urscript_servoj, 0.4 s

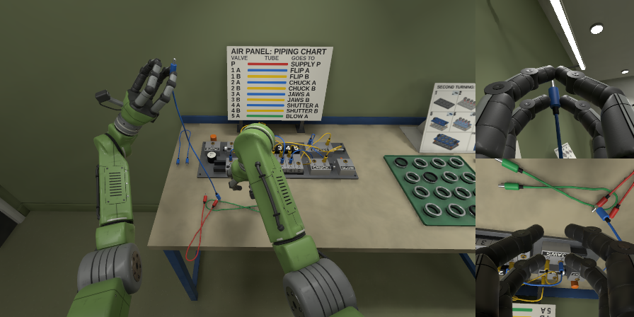R joints -21 -4 72 51 39 -123 -38, 578 -21 159, 34 6 -94, -18 98 0, 21, tips 19 -19 147, 18 18 147, -18 19 146, -18 -19 147. L joints 15 14 42 55 160 -87 32, 617 167 507, 22 -65 73, -92 -38 -6, 0, tips 18 6 146, 18 -6 146, -18 -12 146, -18 13 146. Torso joints 773. Base. Head 0 46. Camera 115 1 741, 70 0 -72, 0 -100 0
servoj([-0.3721, -0.0755, 1.2561, 0.8952, 0.6801, -2.1482, -0.6573]) # right
rq_move(213) # right
set_thumb([0.019, -0.019, 0.147]) # right
set_index([0.018, 0.018, 0.147]) # right
set_middle([-0.018, 0.019, 0.146]) # right
set_ring([-0.018, -0.019, 0.147]) # right
servoj([0.2667, 0.2372, 0.7360, 0.9607, 2.7877, -1.5131, 0.5667]) # left
rq_move(255) # left
set_thumb([0.018, 0.006, 0.146]) # left
set_index([0.018, -0.006, 0.146]) # left
set_middle([-0.018, -0.012, 0.146]) # left
set_ring([-0.018, 0.013, 0.146]) # left
set_torso([0.773])
set_base([0.000, 0.000, 0.0000])
set_head([0.0005, 0.7979])

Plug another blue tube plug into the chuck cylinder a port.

set_ring([-0.018, -0.019, 0.146]) # right
servoj([0.2641, 0.2393, 0.7366, 0.9598, 2.7862, -1.5083, 0.5642]) # left
rq_move(254) # left
set_thumb([0.018, 0.003, 0.144]) # left
set_index([0.018, -0.002, 0.144]) # left
set_middle([-0.018, -0.004, 0.144]) # left
set_ring([-0.018, 0.005, 0.144]) # left
set_base([0.000, 0.000, 0.0002])
